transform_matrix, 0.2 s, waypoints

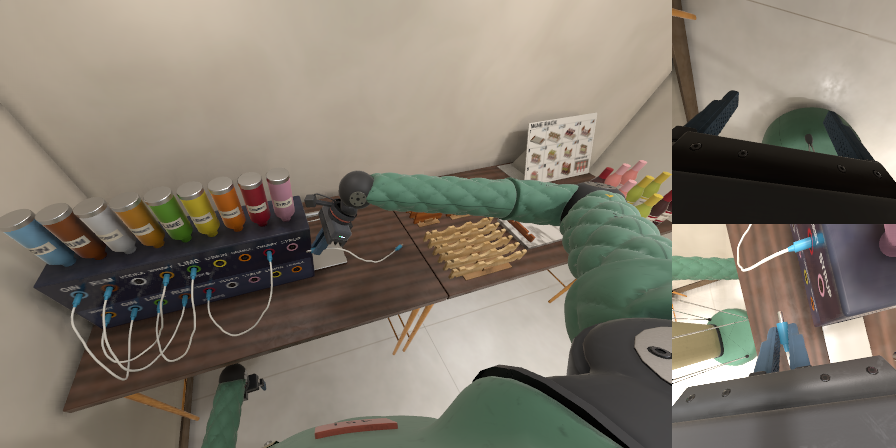R 573 -98 1052, 1 50 -86, 100 -3 -1, 12. L 439 243 429, 0 0 -100, 0 -100 0, 110. Base. Camera 136 -25 1607, 66 -19 -72, -28 -96 0
right matrix: 0.032 0.999 0.010 0.573 0.864 -0.033 0.503 -0.098 0.503 -0.007 -0.864 1.052; gripper: 0.012
left matrix: 1.000 0.000 -0.002 0.439 0.000 -1.000 0.002 0.243 -0.002 -0.002 -1.000 0.429; gripper: 0.110
base: 0.000 0.000 0.000

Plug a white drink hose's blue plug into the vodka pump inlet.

right matrix: 0.032 0.999 0.010 0.573 0.864 -0.033 0.502 -0.098 0.502 -0.008 -0.865 1.053; gripper: 0.000
left matrix: 1.000 0.000 -0.002 0.439 0.000 -1.000 0.001 0.243 -0.002 -0.001 -1.000 0.429
